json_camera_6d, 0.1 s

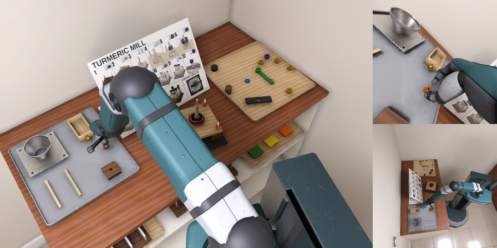R -294 68 1211, 1 62 78, -61 -61 50, 13, tips 15 27 125, 15 66 126, 6 43 74. Base. Camera 1029, -1 -62 -78
{"arm": {"position": [-0.294, 0.068, 1.211], "rotation": [-0.790, 0.488, -0.372, -0.613, -0.614, 0.497], "gripper": 0.013, "thumb": [0.015, 0.027, 0.125], "index": [0.015, 0.066, 0.126], "middle": [0.006, 0.043, 0.074]}, "base": [0.000, 0.000, 0.000]}

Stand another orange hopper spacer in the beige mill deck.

{"arm": {"position": [-0.294, 0.073, 1.217], "rotation": [-0.790, 0.487, -0.372, -0.613, -0.615, 0.496], "gripper": 0.013, "thumb": [0.015, 0.027, 0.125], "index": [0.015, 0.066, 0.125], "middle": [0.006, 0.043, 0.074]}, "base": [0.000, 0.000, 0.000]}
